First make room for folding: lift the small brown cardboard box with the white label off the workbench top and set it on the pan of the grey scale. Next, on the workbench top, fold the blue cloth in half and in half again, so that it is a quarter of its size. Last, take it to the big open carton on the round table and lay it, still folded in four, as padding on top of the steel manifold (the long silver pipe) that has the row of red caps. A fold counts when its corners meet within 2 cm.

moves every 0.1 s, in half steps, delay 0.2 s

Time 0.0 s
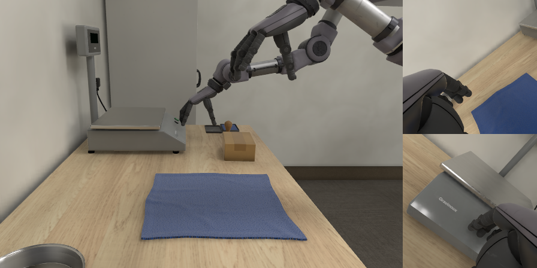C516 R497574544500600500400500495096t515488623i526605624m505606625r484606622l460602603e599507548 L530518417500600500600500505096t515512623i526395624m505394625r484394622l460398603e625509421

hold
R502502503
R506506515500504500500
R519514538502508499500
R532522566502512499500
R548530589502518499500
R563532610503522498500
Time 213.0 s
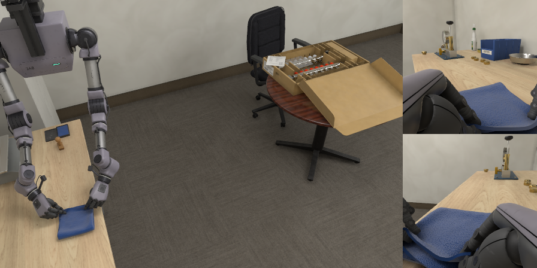C540 R324823497563577511531488406000t515540626i521552626m505544568r489540559l473537555e269748581 L354820501444577469482525595000t514463626i521451625m505456566r489460559l473462553e360749606

R492492515m500500497r500501498l500501498 L496496512498500501500m500499498r500499498
R493496517m500501498r500501499 L494498513l500499499
R493500517m500501498r500501499l500501499 L494500513m500499499r500499499l500499499
R495500510r500501499 Lr500499499
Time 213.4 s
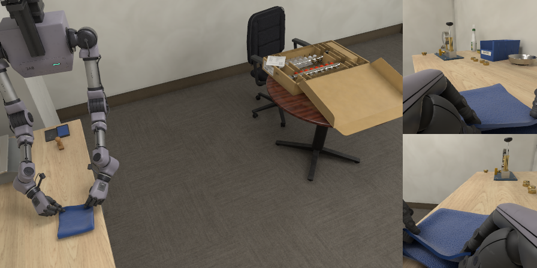C540 R323821499563577511531488406000t515540626i521552626m505544564r488542557l473538552e268749586 L353819503443576469482526595000t514463626i521451625m505456563r488458557l472461551e359750609

Rl500501499 L498500501
Rl500501499 Lr500499500
hold
R498500501
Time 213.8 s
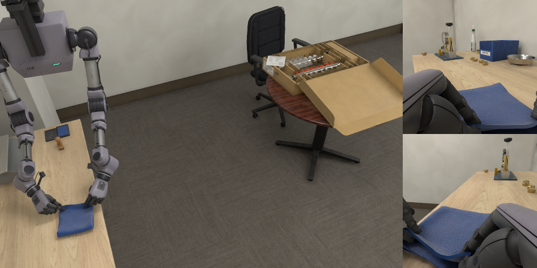C540 R322821501563577510531487406000t515540626i521552626m505545562r488543556l472540551e268750589 L352819504443576468482526595000t514463626i521451625m505455562r488457555l472460550e358751611

Rt501511496i499490496m500500502r500500502l500500501
R499498503t501495499i501506500m500499507r500499505l500499504
R499498504t501482499i502518500m500499508r500497509l501496506
R499498504499500498500t500479499i502522500m500500506r500498508l501497506
R499498504497500499500t500482499i502517499m500500506l500499505
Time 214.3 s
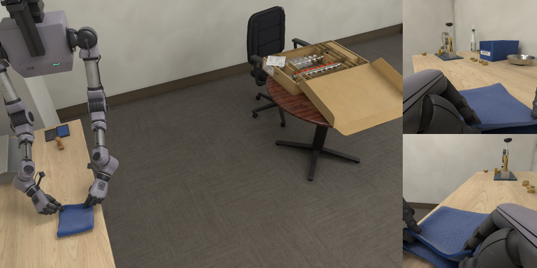C540 R322820501563577510531487406000t515538625i521555626m505544567r488542559l472539553e267750589 L352819504443576468482526595000t514463626i521451625m505455562r488457556l472460550e358751611

Rt500492499i501507499r500500502
R499500504t500498500l500501502
R499500503
R499500503497500499500i500499500
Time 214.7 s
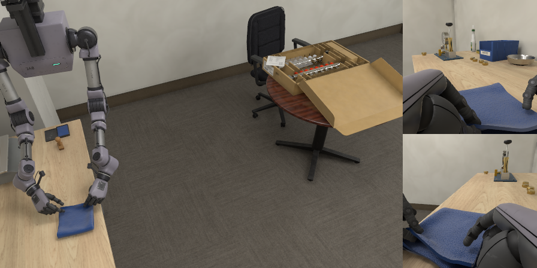C540 R322820502563577510531486406026t515519624i523574625m505544574r489540566l473537559e267751590 L352819504443576469482526595000t514463626i521451625m505455562r488457556l472460550e358751611

R499500503
R497500503
R499500503
R499502504
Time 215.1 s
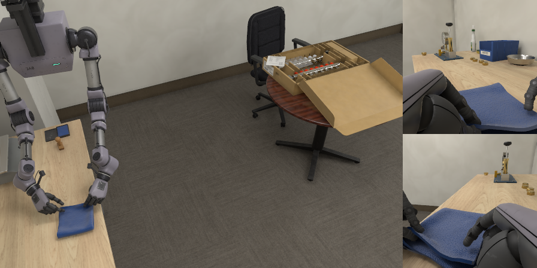C540 R321820503564577509531485406025t515519624i523574625m505544574r489540566l473538560e267751591 L352819504443576468482526595000t514463626i521451625m505455562r488457556l472460550e358751611

R499502504497500499500
R499508503
R498516501
R500514500
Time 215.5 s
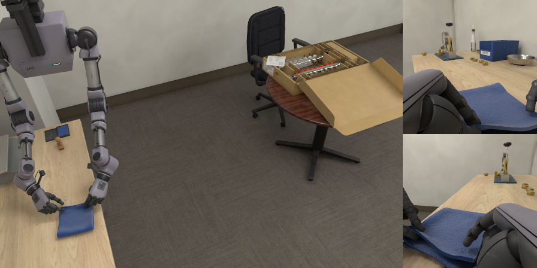C540 R321821503564576508531484406025t515519624i523573625m505544574r489540566l473538560e266752592 L352819504443576468482526595000t514463626i521451625m505455562r488457556l472460550e358751611

hold
hold
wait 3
R501504497
R503506495
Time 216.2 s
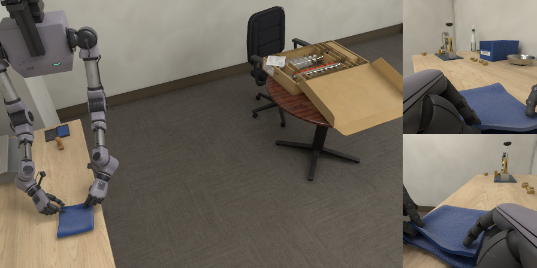C540 R321823503564576508531484406025t515519624i523573625m505544574r489540566l473538560e266751591 L352819504443576468482526595000t514463625i521451625m505455562r488457556l472460550e358751611

R503508495
R499508498
R498508501
R500506500
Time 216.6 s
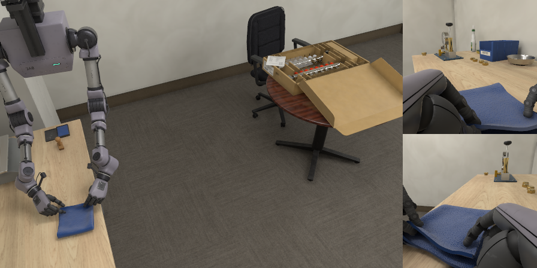C540 R321824503564576508531484406025t515519624i523573625m505544574r489540566l473538560e266751589 L352819504443576468482526595000t514463625i521451625m505455562r488457556l472460550e358751611

R500500500
Ri500501500
hold
hold
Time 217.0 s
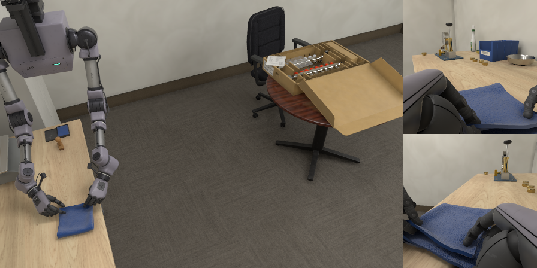C540 R321824503564576508531484406025t516519624i523573625m505544574r489540566l473538560e266751588 L352819504443576468482526595000t514463625i521451625m505455562r488457556l472460550e358751611

Rt499500500
hold
Rt499501500
R501500497t500505500i500496500
R503500495
R504500494t500505500i500496500
R503500495t500504500i500496500
R503502495t500504500i500496500
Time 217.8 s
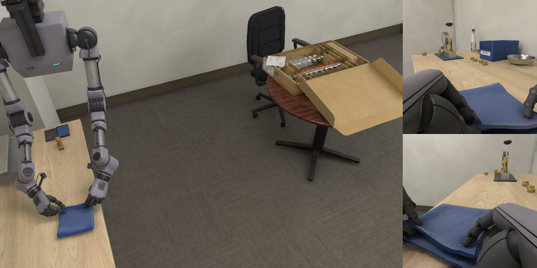C540 R322824502564576508531484406020t515522624i523572625m505544574r489540566l473538560e266751588 L352819504443576468482526595000t514463625i521451625m505455562r488457556l472460550e358751611

R502504493t500504500i500496500
R502504493t500504500i500496500
R503506495t500505500i500496500
R503506495i500496500
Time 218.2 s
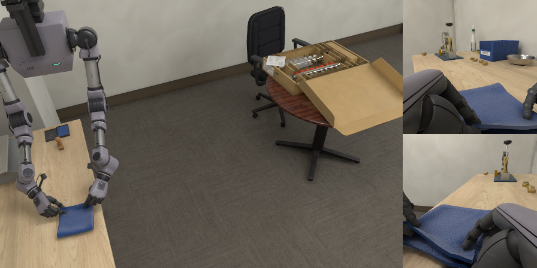C540 R322824501564576508531484406013t515527625i522567625m505544574r489540566l473538560e267750586 L352819504443576468482526595000t514463625i521451625m505455562r488457556l472460550e358751611

R503504495t499504500i500496500
R503502495t499505500i500496501
R503504497
R503504497t499506500i500495500
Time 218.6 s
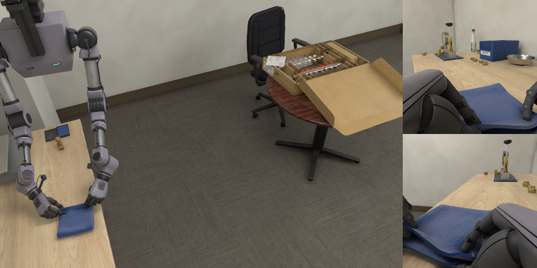C540 R323825500564576508531484406006t517531625i522561625m505544574r489540566l473538560e267749584 L352819504443576468482526595000t514463625i521451625m505455562r488457556l472460550e358751611

Rt499507499i500493499
Rt499508499
R501504502t499505499
R501502502t499508498i499493498
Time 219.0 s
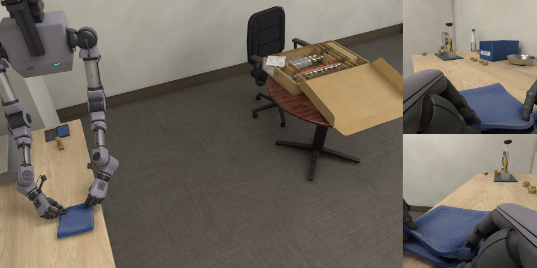C540 R323825499564576508531484406002t516534626i521558626m505544574r489540566l473538560e267749583 L352819504443576468482526595000t514463625i521451625m505455562r488457556l472460550e358751611

Rt500513496i499489496m500500497r500500498l500500498
R501504502t500516495i499486495r500500497
Rm500500497l500500497
Ri499487495m500500497r500500497
Rt501515495i499487495m500500497r500500497l500500498
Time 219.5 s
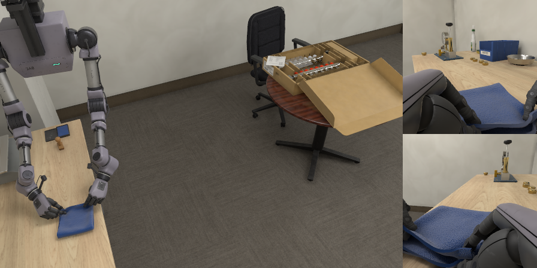C540 R323825499564576508531484406000t516537625i521555626m505544572r489540564l473538558e267749583 L352819504443576468482526595000t514463625i521451625m505455562r488457556l472460550e358751611

Rm500500497l500500498
R501498502m500500497r500500497l500500498 L500496500
R500488500m500500497l500500498 L500492500
R502480499m500500497r500501497l500501498 L501488497
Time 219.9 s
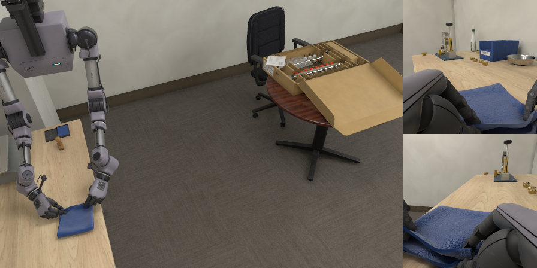C540 R323825499564576508531484406000t516537625i521555626m505544568r489540560l473538555e267749583 L352819504443576468482526595000t514463625i521451625m505455562r488457556l472460550e358751611

R501472497m500500497l500501498 L501486497
R503472495r500501498l500501498 L501484496
R503470495m500501498r500501499 L499486498
R503476497r500501499l500501499 L501488497
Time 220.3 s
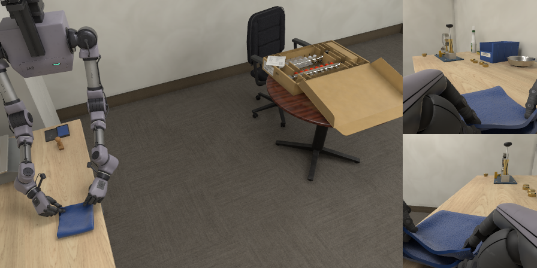C540 R323820498564576508531484406000t515537625i521554626m505544564r488541557l473539553e268749585 L352817504443576468482526595000t514463625i521451625m505455562r488457556l472460550e357751612

Rr500502499l500501499
hold
Rl500501499
hold
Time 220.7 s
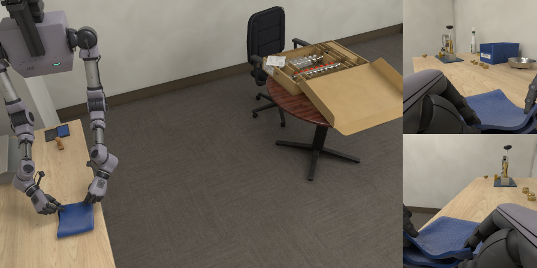C540 R324817498564576508531484406000t515537625i521554626m505545563r488543556l472540551e268750588 L352815503443576469482526595000t514463625i521451625m505455562r488457556l472460550e357751612

R498500501491500499500t501512496i499490496m500500501r500499501l500500501 L500500500
R499498503479500494500t501503498i500498498m500499505r500498505l500499504
R498498507469500489500t500495499i501507499m500498510r500496507l500499506
R499498504465500488500t500492500i501508500m500499509r500499506l501497506
R499500503472500492500t500492500i501508500m500500506r500499506l500498505
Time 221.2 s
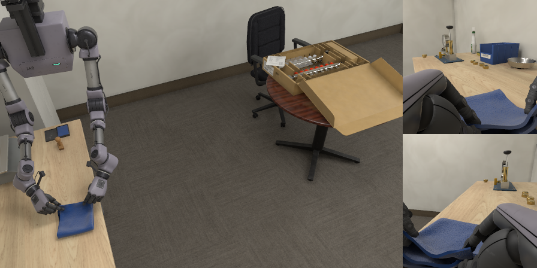C540 R324816498565576503531477408000t515537625i521555626m505545564r488542557l472540552e267751589 L353815503443576468482526595000t514463625i521451625m505455562r488457556l472460550e357751612

R499498496486500496500
R503496495t500499500i500501500
R502496493m500500501
hold
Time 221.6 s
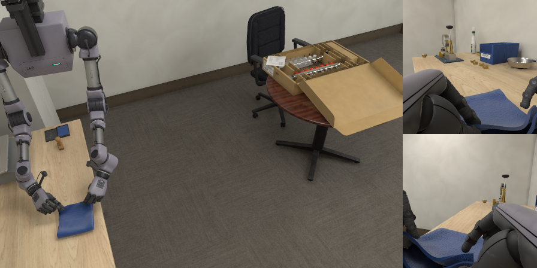C540 R324816498569572489529459413010t515529624i522564625m505544574r489540565l473537559e264752590 L352815503443576469482526595000t514463625i521451625m505455562r488457556l472460550e357751612

R501498496
hold
hold
hold
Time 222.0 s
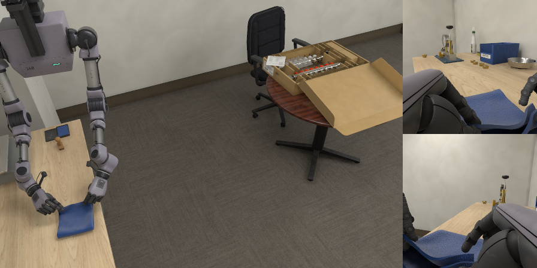C540 R324815497569571489529459413009t515529624i522564625m505544574r489540566l473537559e264751589 L352815503443576468482526595000t514463625i521451625m505455562r488457556l472460550e357751612

R501502497512500504500t500498500i500502500
R502504493526500508500
R505502490535500510500
R503506491537500511500
